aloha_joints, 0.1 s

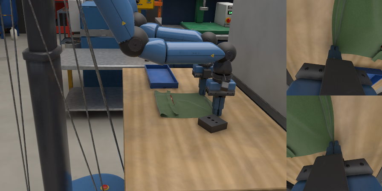R joints -8 21 69 0 -89 -84, 555 -151 13, 0 -1 -100, 100 3 0, 6. L joints -20 23 65 0 -88 -68, 542 48 13, 0 0 -100, -100 -4 0, 2. Torso joints 819. Base. Camera 256 -1081 460, 2 92 -38, 100 -1 2
[-0.347, 0.400, 1.138, 0.000, -1.537, -1.188, 0.02, -0.138, 0.361, 1.197, -0.005, -1.558, -1.465, 0.07, 0.819, 0.000, 0.000, 0.000]

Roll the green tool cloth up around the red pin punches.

[-0.349, 0.388, 1.154, 0.000, -1.543, -1.186, 0.00, -0.138, 0.345, 1.216, -0.005, -1.564, -1.465, 0.00, 0.819, 0.000, 0.000, 0.000]
